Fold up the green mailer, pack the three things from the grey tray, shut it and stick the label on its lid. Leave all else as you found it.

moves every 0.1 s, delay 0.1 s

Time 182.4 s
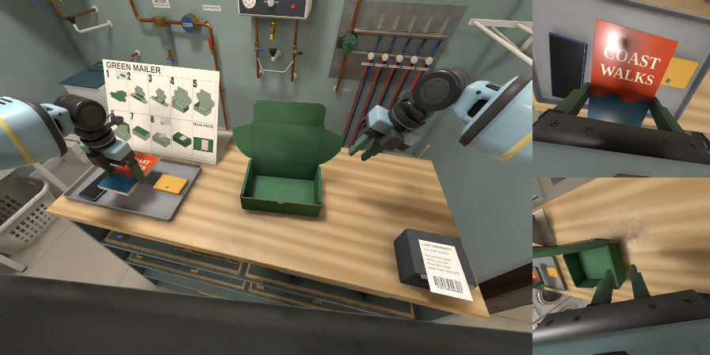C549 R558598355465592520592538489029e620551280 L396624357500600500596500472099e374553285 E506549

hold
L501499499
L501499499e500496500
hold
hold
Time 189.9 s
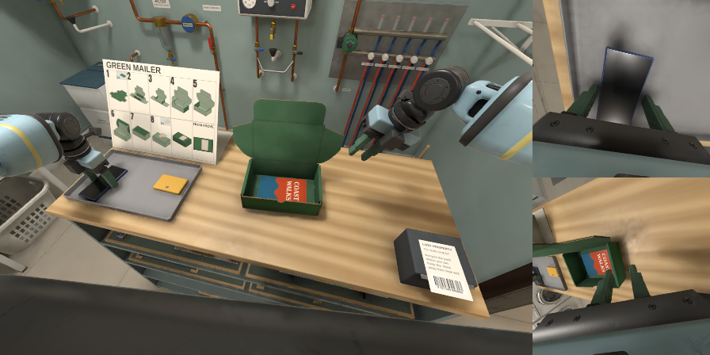C549 R558598355465592520592538489029e620551280 L368638365500600500594500466068e381562291 E506549

L500500500500500500490
L500499500500500500490
L500491500500500500490e497491499
L501479500
L507466499
L512460497
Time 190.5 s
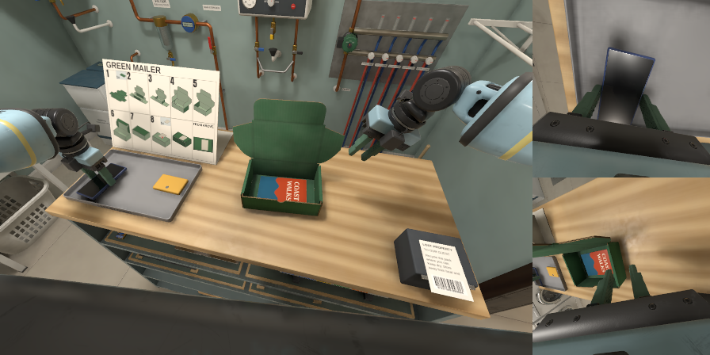C549 R558598355465592520592538489029e620551280 L369630364500600500594500466067e378556289 E506549

L509472498
L503491499
hold
hold
L528494499500514500500
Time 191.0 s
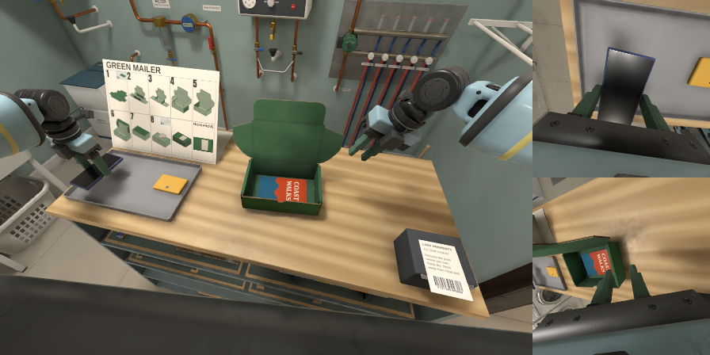C549 R558598355465592520592538489029e620551280 L372623364500600500594500466067e376553288 E506549

L556489497500527500500
L567486496500532500500e502491503
L566486494500533500500e506491507
L565487493500533500500e509494510
L563489493499532500500e512496512
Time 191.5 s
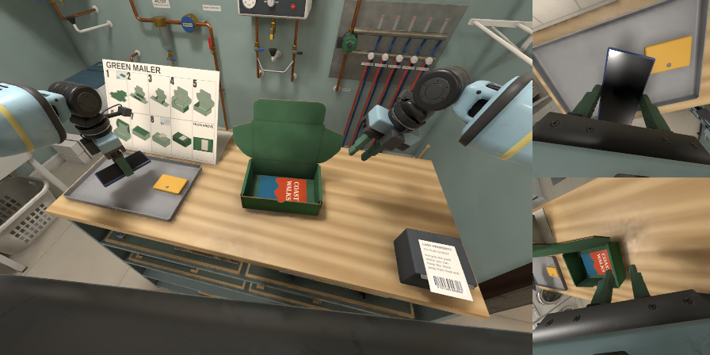C549 R558598355465592520592538489029e620551280 L405616362499600501561501420067e377550290 E506549

L564494494499531500500e517499517
L565496496500531499500e522499520
L566497497500532499500e527500521
L566498497500531500500e532500523
L567500497500525500500e537501523
